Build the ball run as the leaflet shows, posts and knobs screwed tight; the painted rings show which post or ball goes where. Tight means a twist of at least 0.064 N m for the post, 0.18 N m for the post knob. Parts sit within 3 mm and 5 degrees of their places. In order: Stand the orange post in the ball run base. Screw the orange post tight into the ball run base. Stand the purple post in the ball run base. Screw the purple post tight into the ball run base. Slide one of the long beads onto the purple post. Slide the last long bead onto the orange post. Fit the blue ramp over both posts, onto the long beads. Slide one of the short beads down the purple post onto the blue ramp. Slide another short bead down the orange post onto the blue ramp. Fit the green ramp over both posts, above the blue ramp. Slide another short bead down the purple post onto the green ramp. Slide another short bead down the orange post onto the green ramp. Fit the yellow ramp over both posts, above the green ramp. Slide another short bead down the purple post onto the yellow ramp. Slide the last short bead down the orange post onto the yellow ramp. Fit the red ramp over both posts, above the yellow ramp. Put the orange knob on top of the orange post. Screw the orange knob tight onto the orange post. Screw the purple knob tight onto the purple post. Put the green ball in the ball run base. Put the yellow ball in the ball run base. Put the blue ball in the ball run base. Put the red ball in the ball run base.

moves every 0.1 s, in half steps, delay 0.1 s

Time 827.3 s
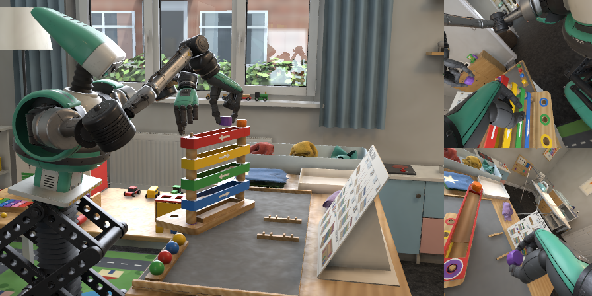C511 R504551616500600500590500544016t514525624i516567626m507545563r490543556l478542551e438546552 L470568668504600499508500600000t515464625i516443625m506456575r490459566l478460560e446542770

hold
L490514493500514500500e514488488
L476522485500528500500
Rt502509498 L470526480501536498500
L472526481501536498500
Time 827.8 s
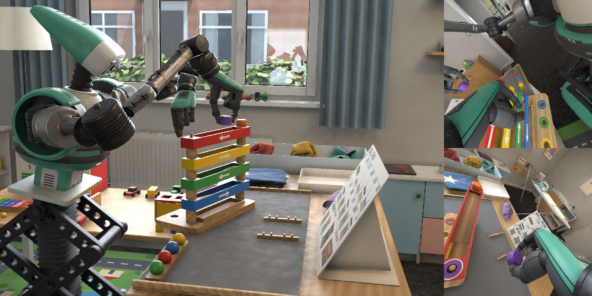C511 R504550616500600500590500544015t514525624i516567626m507545563r490543556l478542551e438546552 L466570666504600499521500598000t515464625i516443625m506456575r490459566l478460560e448542768

L473524482500536500500
L472526484500534500500
L475538484500528500500
L476550485500520500500e525502476
L479566484499512502500e521506478
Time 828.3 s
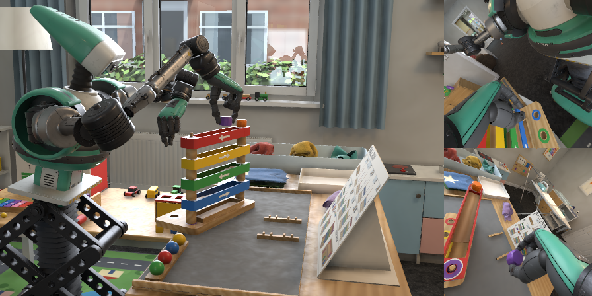C511 R504551616500600500590500544015t515525624i516567626m507545563r490543556l478542551e438546552 L458578661504600498549499587000t515464625i516443625m506456575r490459566l478460560e454544763

L481578486e519514482
L482582484498502499500e522518481
L481584486498504499500e524520478
L482580484e525520474
L483576482500502500500e526516469
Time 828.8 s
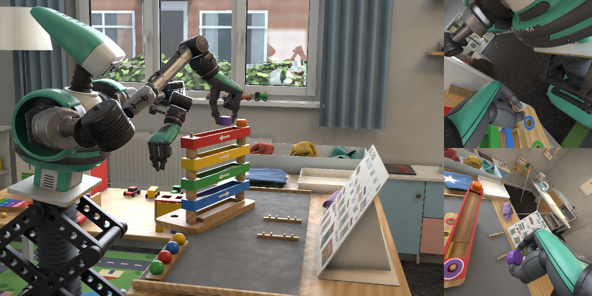C511 R504551616500600500590500544015t515525624i516567626m507545563r490543556l478542551e438547552 L453597657504600498553500585000t515464625i516443625m506456575r490459566l478460560e457548761

L480578483500502500500e528520466
L485580486e527524468
L499582492498502499500e522528471
L511584496e519530474
L514582498e516530475
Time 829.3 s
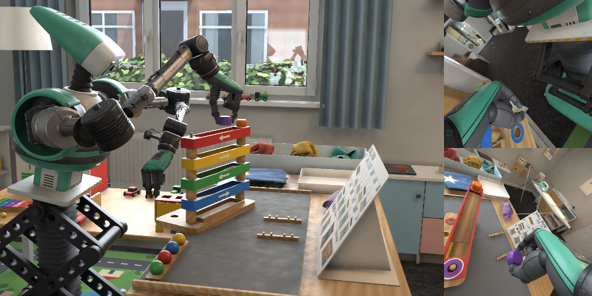C511 R504551616500600500590500544015t515525624i516567626m507545563r490543556l478542551e438546552 L449617652504600498555499584000t515464625i516443625m506456575r490459566l478460560e462555756

L511574498e516528475
L510552497
L506534499
L504516501
hold
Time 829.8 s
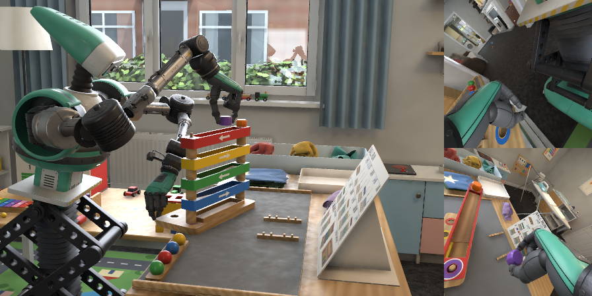C511 R504551616500600500590500544015t515525624i516567626m507545563r490543556l478542551e438546552 L451634651504600498555500584000t515464625i516443625m506456575r490459566l478460560e464562753

Rt502509498i500491498
hold
hold
hold
hold
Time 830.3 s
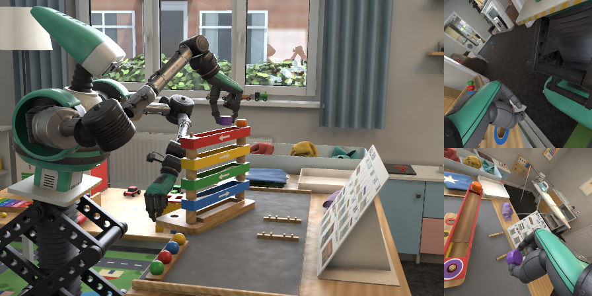C511 R504551616500600500590500544015t516525624i515567626m507545563r490543556l478542551e438546552 L451634651505600498555500584000t515464625i516443625m506456575r490459566l478460560e464562753

L504502501
L508502499
L510502497
L511502496
L511502496
L511502496
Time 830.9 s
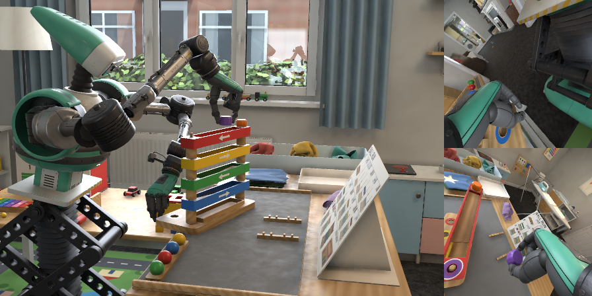C511 R504551616500600500590500544015t516525624i515567626m507545563r490543556l478542551e438546552 L452634650505600498555500584000t515464625i516443625m506456575r490459566l478460560e464562752

L510502493499498502500
Rt500508498 L509502492499496502500
L509502492500496500500
L509502492500496500500
L510502490500496500500t499499499
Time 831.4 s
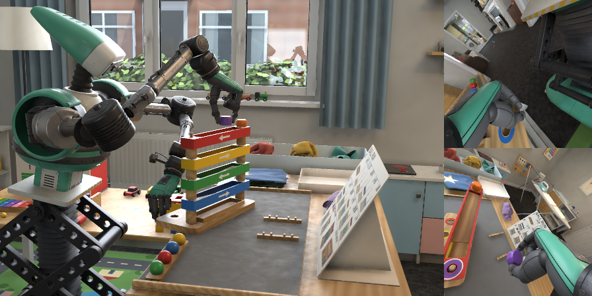C511 R504551616500600500590500544016t516525624i515567626m507545563r490543556l478542551e438546552 L454634648504600498553500585000t517464625i516443625m506456575r490459566l478460560e466563750

L511500488498496499500t498499499i499499501
L514500488498496499500t497499499
L515500486498496499500i499497501
L515500486498494499500i499496501
L515502486t496499499
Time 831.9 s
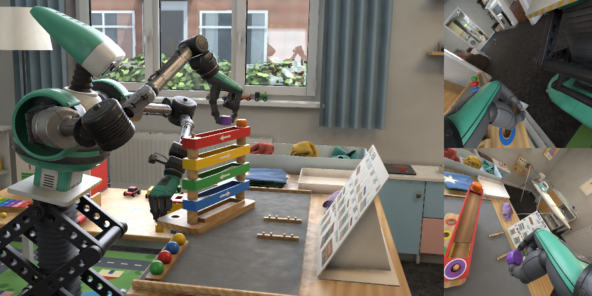C511 R504551616500600500590500544015t516525624i515566625m507545563r490543556l478542551e438546552 L455634645504600498550500587000t517464624i517445625m506456575r490459566l478460560e467563748

Rt499508499i501492498 L516502489500496500500i498495502
L516500489500496500500t496498500i498494502
L515500486498496499500
L515502486498496499500
L514502488498496499500t496498499
